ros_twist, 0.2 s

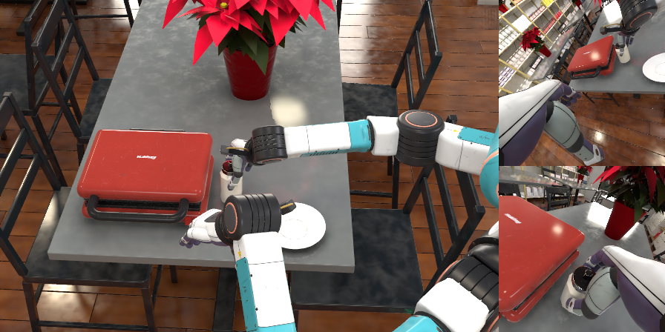R 727 159 90, 19 27 -94, 82 -58 0, 46, tips 16 13 123, 21 74 123, 4 74 123, -12 68 120, -28 69 107. L 449 413 243, 0 0 -100, -100 0 0, 93, tips 15 10 122, 21 -103 119, 4 -105 123, -13 -106 119, -28 -102 98. Camera -182 890 1173, 56 -49 -67, -66 -75 -1

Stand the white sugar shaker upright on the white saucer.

right_twist: {linear: {x: -0.095, y: -0.034, z: 0.118}, angular: {x: 0.00, y: 0.00, z: 0.00}}
right_gripper: {position: 0.031}
right_thumb: {thumb_x: 0.000, thumb_y: 0.000, thumb_z: 0.000}
right_index: {index_x: 0.000, index_y: 0.000, index_z: 0.000}
right_middle: {middle_x: 0.000, middle_y: 0.000, middle_z: 0.000}
right_ring: {ring_x: 0.000, ring_y: 0.000, ring_z: 0.000}
right_little: {little_x: 0.000, little_y: 0.000, little_z: 0.000}
left_twist: {linear: {x: -0.002, y: 0.000, z: 0.000}, angular: {x: 0.00, y: 0.00, z: 0.00}}
left_gripper: {position: 0.093}
left_thumb: {thumb_x: 0.000, thumb_y: 0.000, thumb_z: 0.000}
left_index: {index_x: 0.000, index_y: 0.000, index_z: 0.000}
left_middle: {middle_x: 0.000, middle_y: 0.000, middle_z: 0.000}
left_ring: {ring_x: 0.000, ring_y: 0.000, ring_z: 0.000}
left_little: {little_x: 0.000, little_y: 0.000, little_z: 0.000}
